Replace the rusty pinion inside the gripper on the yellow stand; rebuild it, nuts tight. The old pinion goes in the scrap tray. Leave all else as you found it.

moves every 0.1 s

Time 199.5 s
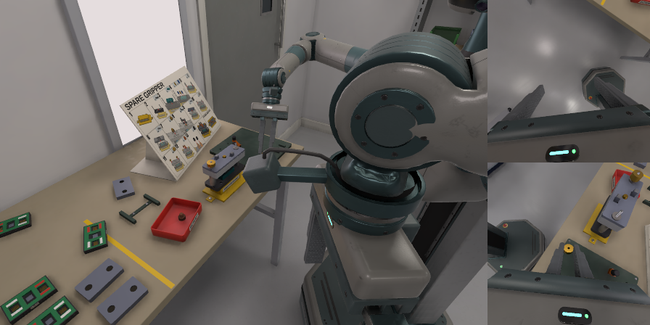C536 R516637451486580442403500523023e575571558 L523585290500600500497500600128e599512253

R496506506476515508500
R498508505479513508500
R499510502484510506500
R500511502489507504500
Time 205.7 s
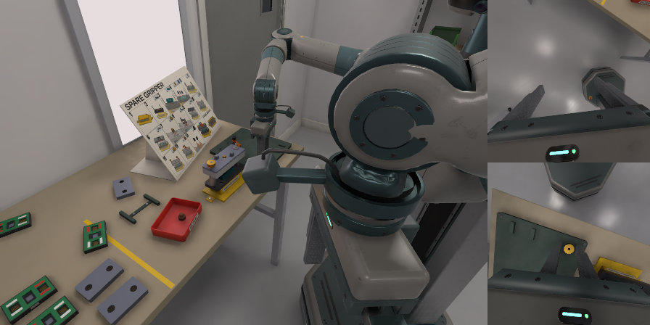C536 R515647453501600500460500408036e538562533 L522585290500600500497500600128e599512253

hold
hold
hold
R501500501500500501464
hold
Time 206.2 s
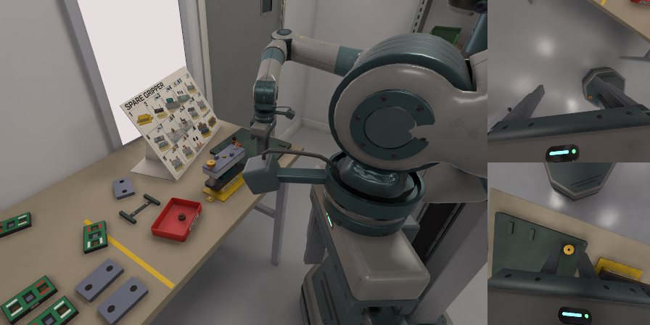C536 R515647453501600500460500408027e538563533 L522585290500600500497500600128e599512253

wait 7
R501500501
hold
hold
R501497501
R501495501
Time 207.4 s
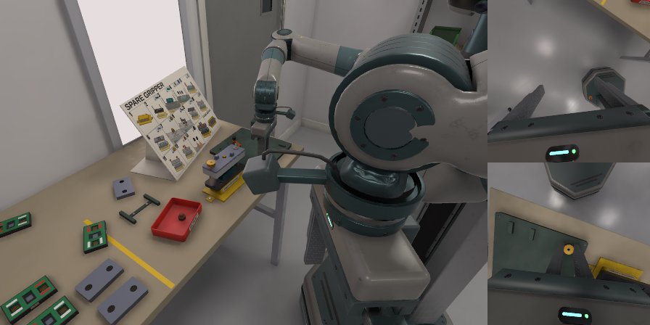C536 R515647453500600500460500408023e538563533 L522585290500600500497500600128e599512253

R501491501
R500487500500499500500
R498481499500493500500
R495474497500484500500
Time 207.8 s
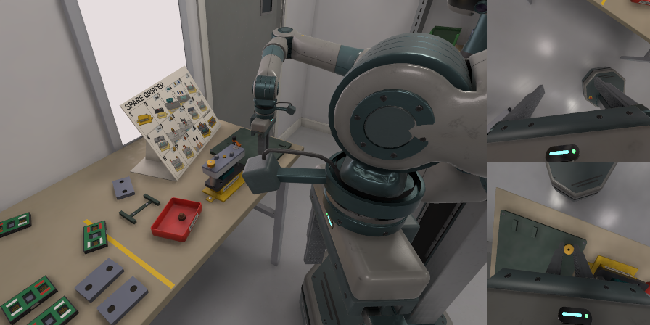C536 R515643453500600500464500407023e539561533 L522585290500600500497500600128e599512253

R490465493500473499500e495481492
R484457490500464500500e493476488
R479452487500458500500e490475483
R476450485500456500500e489476481
